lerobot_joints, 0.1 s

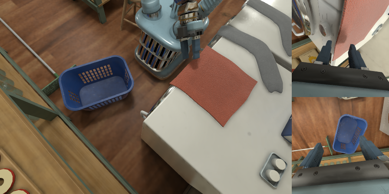R joints -55 15 -43 60 -10 113 9, 424 -203 951, 0 0 -100, 0 100 0, 94. L joints 9 -4 22 103 -68 75 13, 471 391 881, 39 66 -64, 1 69 72, 45. Torso joints 246. Camera 876 478 1371, -28 -19 -94, -67 74 5
{"right_j1.pos": -54.7, "right_j2.pos": 15.3, "right_j3.pos": -43.0, "right_j4.pos": 59.6, "right_j5.pos": -10.1, "right_j6.pos": 113.1, "right_j7.pos": 8.7, "right_grip.pos": 100, "left_j1.pos": 9.4, "left_j2.pos": -4.3, "left_j3.pos": 21.6, "left_j4.pos": 102.8, "left_j5.pos": -67.9, "left_j6.pos": 74.6, "left_j7.pos": 13.0, "left_grip.pos": 48, "t1.pos": 246.3}

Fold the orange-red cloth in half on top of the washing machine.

{"right_j1.pos": -54.7, "right_j2.pos": 15.3, "right_j3.pos": -42.9, "right_j4.pos": 59.6, "right_j5.pos": -10.1, "right_j6.pos": 113.1, "right_j7.pos": 8.7, "right_grip.pos": 100, "left_j1.pos": 8.7, "left_j2.pos": -2.8, "left_j3.pos": 23.3, "left_j4.pos": 110.1, "left_j5.pos": -79.1, "left_j6.pos": 77.2, "left_j7.pos": 20.7, "left_grip.pos": 48, "t1.pos": 246.3}
